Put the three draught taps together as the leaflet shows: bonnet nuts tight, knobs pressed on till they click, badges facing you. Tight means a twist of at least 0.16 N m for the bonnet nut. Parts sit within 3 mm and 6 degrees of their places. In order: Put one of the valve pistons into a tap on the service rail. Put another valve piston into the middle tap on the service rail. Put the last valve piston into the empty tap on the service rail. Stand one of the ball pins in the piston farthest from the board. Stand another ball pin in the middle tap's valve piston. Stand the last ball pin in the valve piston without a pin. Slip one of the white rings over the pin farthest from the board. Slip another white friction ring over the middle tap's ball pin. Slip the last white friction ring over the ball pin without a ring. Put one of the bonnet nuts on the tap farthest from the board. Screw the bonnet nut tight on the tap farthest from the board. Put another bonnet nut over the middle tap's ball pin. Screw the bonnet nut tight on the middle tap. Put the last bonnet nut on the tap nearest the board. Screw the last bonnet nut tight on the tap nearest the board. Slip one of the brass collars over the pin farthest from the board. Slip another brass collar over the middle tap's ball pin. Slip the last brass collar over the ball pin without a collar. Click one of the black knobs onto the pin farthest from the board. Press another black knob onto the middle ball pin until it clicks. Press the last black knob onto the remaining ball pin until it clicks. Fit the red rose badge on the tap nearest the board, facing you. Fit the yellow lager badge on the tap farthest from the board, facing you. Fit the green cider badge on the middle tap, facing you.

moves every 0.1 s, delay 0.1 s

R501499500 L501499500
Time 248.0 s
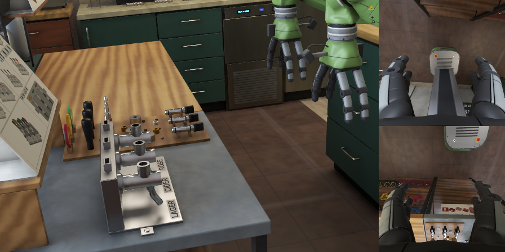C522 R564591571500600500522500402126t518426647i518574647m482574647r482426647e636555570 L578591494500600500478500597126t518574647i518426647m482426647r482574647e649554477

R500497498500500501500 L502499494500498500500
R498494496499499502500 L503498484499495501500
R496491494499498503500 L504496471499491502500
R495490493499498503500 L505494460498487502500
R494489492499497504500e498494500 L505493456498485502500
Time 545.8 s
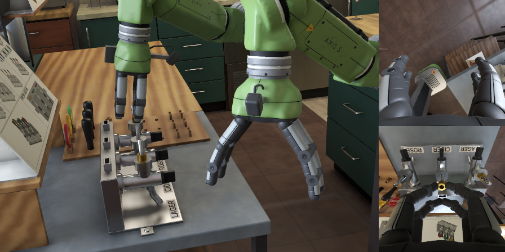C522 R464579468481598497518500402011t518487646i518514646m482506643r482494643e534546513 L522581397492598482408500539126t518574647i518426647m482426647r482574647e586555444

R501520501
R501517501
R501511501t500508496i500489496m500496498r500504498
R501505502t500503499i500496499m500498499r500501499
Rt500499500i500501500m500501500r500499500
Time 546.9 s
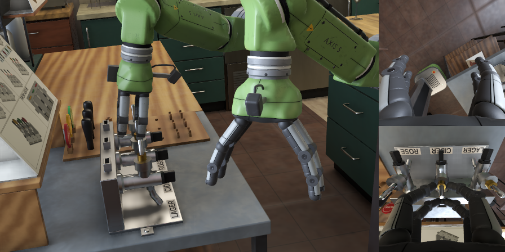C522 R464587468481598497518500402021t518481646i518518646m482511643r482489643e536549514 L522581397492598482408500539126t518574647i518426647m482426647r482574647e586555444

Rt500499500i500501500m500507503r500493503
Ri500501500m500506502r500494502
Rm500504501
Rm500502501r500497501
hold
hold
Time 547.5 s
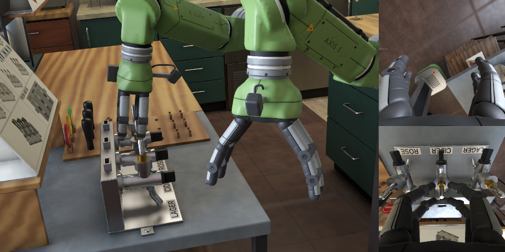C522 R464587468481598497518500402023t518481646i518519646m482519646r482480646e536549514 L522581397492598482408500539126t518574647i518426647m482426647r482574647e586555444

R501489501
R501477502
R500465505
R499460510501498499500
R497469518502485498500m500501500
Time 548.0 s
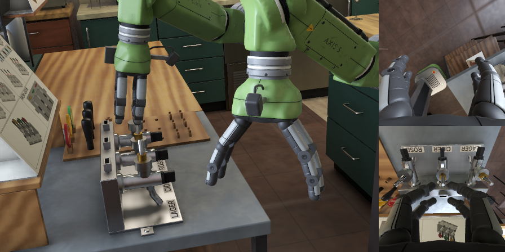C522 R464574470481598497519500402023t518481646i518519646m482519646r482480647e533544513 L522581397492598482408500539126t518574647i518426647m482426647r482574647e586555444

R494483526502471497500
R492496534503462497500
R491504540504459497500
R491507542504458496500
R491507542503457496500
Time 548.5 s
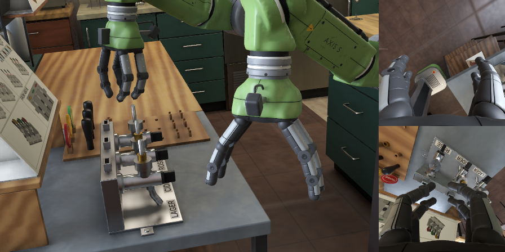C522 R459572488491599492577502437023t518481646i518519646m482520646r482480647e529541523 L522581397492598482408500539126t518574647i518426647m482426647r482574647e586555444

R491508542503457496500
R491508542503457497500
R491508541500457498500
R491508542497457499500
R490508543496458499500
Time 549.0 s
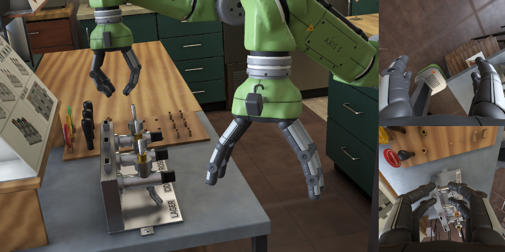C522 R453577510503600491599498514023t518481646i518519646m482520646r482480647e524535534 L522581397492598482408500539126t518574647i518426647m482426647r482574647e586555444

R490509542496458498500
R491510539496457498500
R493514535496458499500
R494519530496462499500
R495524525497468499500
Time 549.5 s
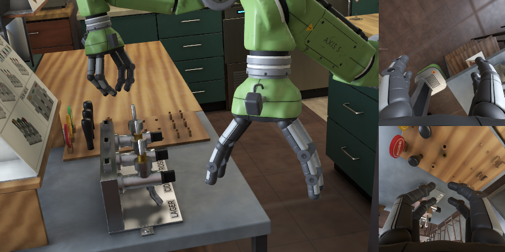C522 R448585530516598490560498580023t518481646i518519646m482520646r482480647e515527543 L522581397492598482408500539126t518574647i518426647m482426647r482574647e586555444

R496531519498481500500
R498537514499493501500
R499538508
R500535503
R501526500
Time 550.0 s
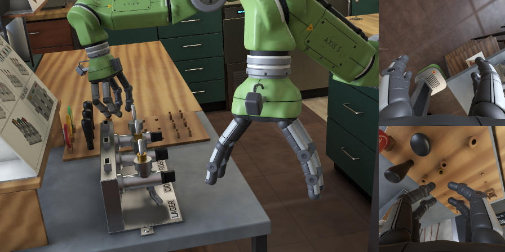C522 R446604537519598491545500590023t518481646i518519646m482520646r482480647e511530546 L522581397492598482408500539126t518574647i518426647m482426647r482574647e586555444

R502515499
R501506499
R501501500
hold
hold
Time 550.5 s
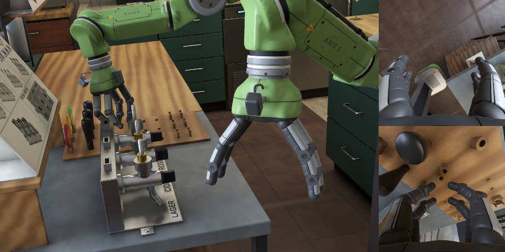C522 R446608537518598491545500589023t518481646i518519646m482520646r482480647e511531546 L522581397492598482408500539126t518574647i518426647m482426647r482574647e586555444

R501507500
R500515499501501500500
R501517499
R501514500500500501500
R501507500
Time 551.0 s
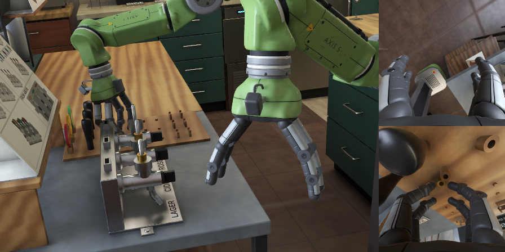C522 R446616537518598491546499589023t518481646i518519646m482520646r482480647e508530546 L522581397492598482408500539126t518574647i518426647m482426647r482574647e586555444

R502501500
hold
Rt500502500i500498500m500498500r500503500
Rt500504500i500496500m500495500r500505500
Rt500504500r500505500
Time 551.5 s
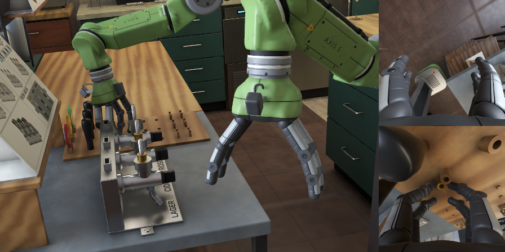C522 R446616537517598491546500589020t518483646i518518646m482519646r482482647e509530546 L522581397492598482408500539126t518574647i518426647m482426647r482574647e586555444

Rt500504500i500496500m500495500r500505500
Rt500501499m500497499r500503499
Rt500506498i500491497m500491497r500509496
Rt500510496i500485494m500486494r500514494
Rt500511496i500485493m500487494r500514494
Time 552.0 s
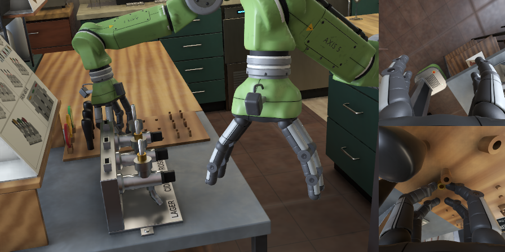C522 R446616537517598491546500589012t518486646i518514646m482508644r482493643e509530546 L522581397492598482408500539126t518574647i518426647m482426647r482574647e586555444

Ri500485494m500491496
Rt500511496r500508497
hold
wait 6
R503488500
R503478498500502500500
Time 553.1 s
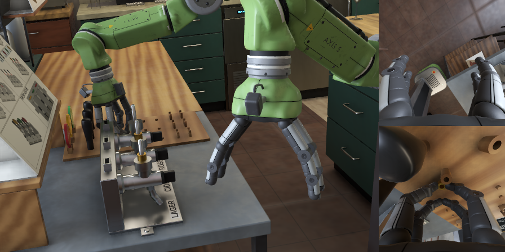C522 R446616537518598491546500589011t518487646i518514646m482507643r482495643e510531546 L522581397492598482408500539126t518574647i518426647m482426647r482574647e586555444

R505471494501509500500
R506467488502518501500
R508469482503529501500
R509473478504537501500
R509475475504541501500
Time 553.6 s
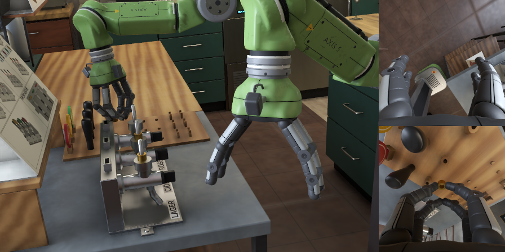C522 R448600530512599490573499568011t518487646i518514646m482507643r482495643e519538543 L522581397492598482408500539126t518574647i518426647m482426647r482574647e586555444

R509475474504541502500
R509475474504541502500
R509476474504541501500
R509476474502541501500
R509475475500541502500
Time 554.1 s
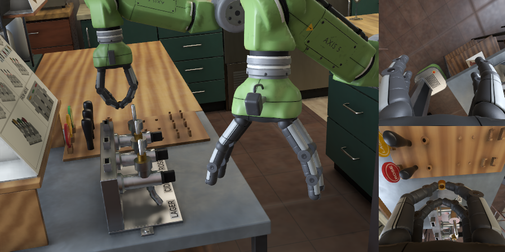C522 R452586516500600493600500497011t518487646i518514646m482507643r482495643e527542536 L522581397492598482408500539126t518574647i518426647m482426647r482574647e586555444

R509476475498540502500
R508475475497540503500
R509476475497541503500
R509476475496541503500
R509477476496540503500
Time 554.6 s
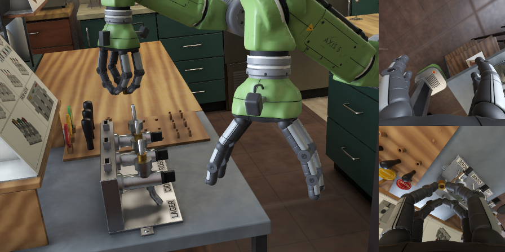C522 R457573502488599493568503427011t518487646i518514646m482507643r482495643e531543530 L522581397492598482408500539126t518574647i518426647m482426647r482574647e586555444

R508480478496538503500e503495486
R506491482497531502500e503497488
R505502487498522501500e503501492
R503510493499511501500
R502512498
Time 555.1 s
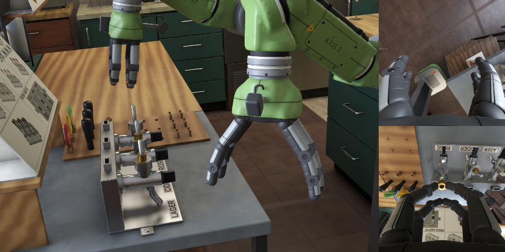C522 R460568492481598497518501402011t518487646i518514646m482507643r482495643e533544524 L522581397492598482408500539126t518574647i518426647m482426647r482574647e586555444

R501508501
hold
hold
hold
hold
hold
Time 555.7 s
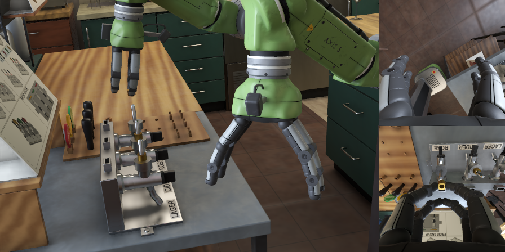C522 R460571492480598497517501402011t518487646i518514646m482507643r482495643e534545525 L522581397492598482408500539126t518574647i518426647m482426647r482574647e586555444

hold
R500500502
hold
R501499501
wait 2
R502506502
R502512502
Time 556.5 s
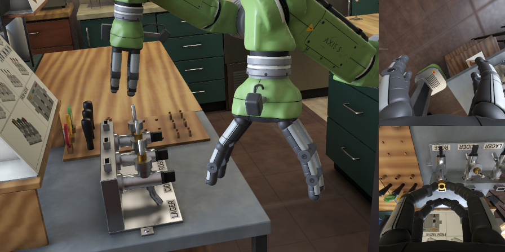C522 R459572492480598497517501402011t518487646i518514646m482507643r482495643e534546525 L522581397492598482408500539126t518574647i518426647m482426647r482574647e586555444

R502513502
R502510502
R501510501
R501512501
R501516501
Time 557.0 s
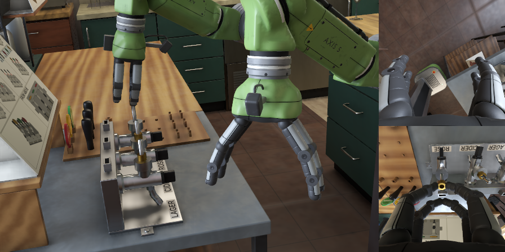C522 R460578492480598497517501402011t518487646i518514646m482507643r482495643e535549526 L522581397492598482408500539126t518574647i518426647m482426647r482574647e586555444

R501519501
R501516501
R501511501t500508497i500488496m500494498r500506498
R501506501t500503499i500496499m500498499r500502499
Rt500499500i500501500m500501500r500499500
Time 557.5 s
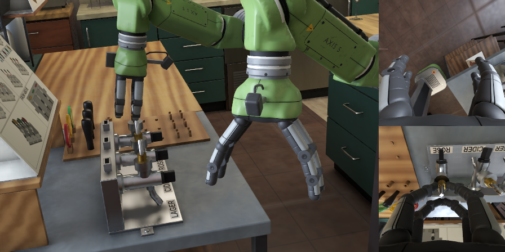C522 R460587492480598497517501402011t518487646i518514646m482507644r482495644e537552527 L522581397492598482408500539126t518574647i518426647m482426647r482574647e586555444

Rt500499500r500499500
Rt500498500i500502500m500502500r500498500
Rt500498500i500502500m500502500r500498500
Rt500496500i500504500m500504500r500496500
Ri500503500m500506501r500492501
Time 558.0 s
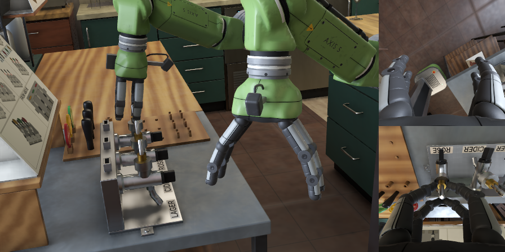C522 R460587492480598497517501402017t518484646i518517646m482510644r482492644e537553527 L522581397492598482408500539126t518574647i518426647m482426647r482574647e586555444

Rm500507502r500491502
Rt500499500m500506502r500492502
Rt500499500m500505502r500495502
Rr500497501
Rr500498501
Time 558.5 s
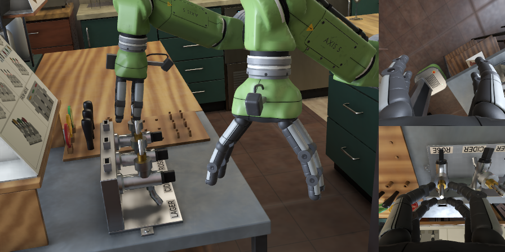C522 R460587492480598497517501402023t518480646i518519646m482519646r482482646e537553527 L522581397492598482408500539126t518574647i518426647m482426647r482574647e586555444

hold
Rm500501500
R501498501
R501490501
R501480501
R499470502
R495467506t500497500i500503500m500503500r500497500
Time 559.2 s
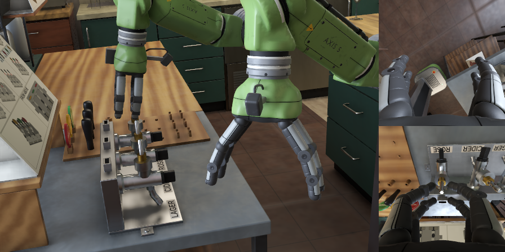C522 R460581492480598497517501402024t518480646i518519646m482520646r482481647e535549526 L522581397492598482408500539126t518574647i518426647m482426647r482574647e586555444

R485478515500501500500t500494500i500507500m500506500r500493500
R476494523500501501500i500506500r500494500
R470506529500500501500
R467511532499500502500
R466513533
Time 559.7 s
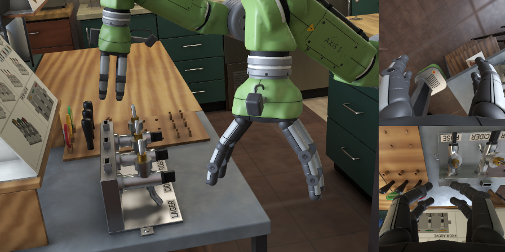C522 R447576503479598497517501401036t518474646i518526646m482526647r482474647e526544530 L522581397492598482408500539126t518574647i518426647m482426647r482574647e586555444

R467513533499500502500
R467513533
R468514531500500503500
R474520525
R481525519
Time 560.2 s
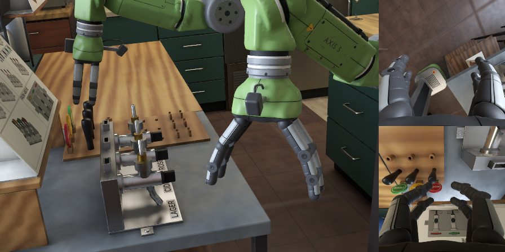C522 R428584519477597496517500401036t518474646i518526646m482526647r482474647e516539537 L522581397492598482408500539126t518574647i518426647m482426647r482574647e586555444

R490522511499500502500
R498516504
R502508500
hold
R501499500
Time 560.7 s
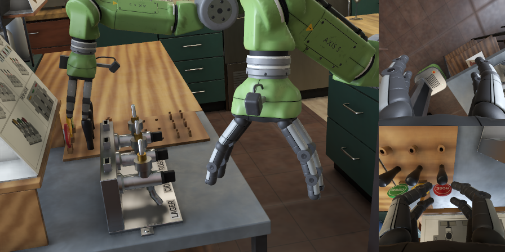C522 R424593523476597495517499401036t518474646i518526646m482526647r482474647e516539538 L522581397492598482408500539126t518574647i518426647m482426647r482574647e586555444

hold
R501501500
R501508500
R501515500501500501500
R501516500
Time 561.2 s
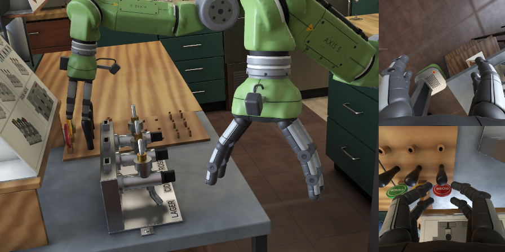C522 R424596523476597496517500401036t518474646i518526646m482526647r482474647e516540538 L522581397492598482408500539126t518574647i518426647m482426647r482574647e586555444

R501513500
R501507500
hold
hold
Rt500502500i500498500m500497500r500503500
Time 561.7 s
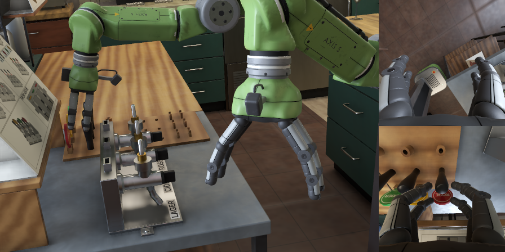C522 R424601523475597496517501401036t518474646i518526646m482526647r482474647e516541538 L522581397492598482408500539126t518574647i518426647m482426647r482574647e586555444

Rt500508500i500492500m500492500r500509500
Rt500502499i500496499m500496499r500505498
Rt500512496i500482494m500482494r500519493
Rt500504500i500497500m500497500r500504500
Rt500497501i500503501m500499502
